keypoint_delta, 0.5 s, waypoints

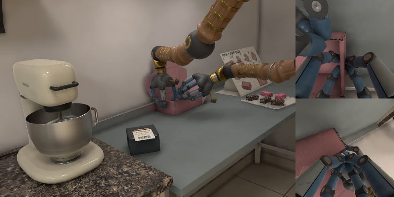R 141 380 1350, -90 42 13, -43 -90 -8, 4, tips 0 -11 181, 12 1 181, 0 13 180, -12 0 181. L 56 439 1389, 4 100 4, -7 4 -100, 17, tips 0 14 175, 22 -1 175, 0 -22 175, -11 2 175. Base. Camera 1351, -2 27 96, 100 8 0

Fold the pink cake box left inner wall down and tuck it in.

R465508493492486502498493502t500528483i461500472m500463474r537500473 L500500500501500516499501485t500495497i497503499m498506497r513498492 B500500500
